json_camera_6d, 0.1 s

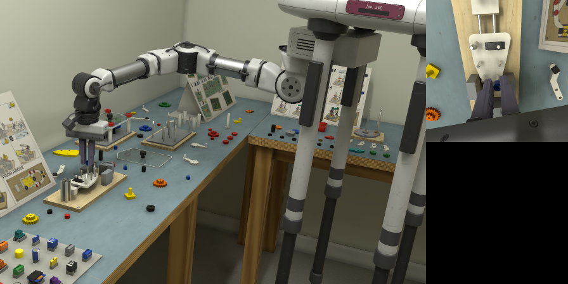R -368 53 1460, -8 94 33, -98 -13 12, 12. Base. Camera 661, 9 -94 -34
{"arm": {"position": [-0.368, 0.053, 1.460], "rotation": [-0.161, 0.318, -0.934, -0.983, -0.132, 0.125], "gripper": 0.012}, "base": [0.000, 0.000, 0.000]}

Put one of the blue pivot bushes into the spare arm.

{"arm": {"position": [-0.368, 0.056, 1.461], "rotation": [-0.170, 0.314, -0.934, -0.981, -0.143, 0.130], "gripper": 0.000}, "base": [0.000, 0.000, 0.000]}
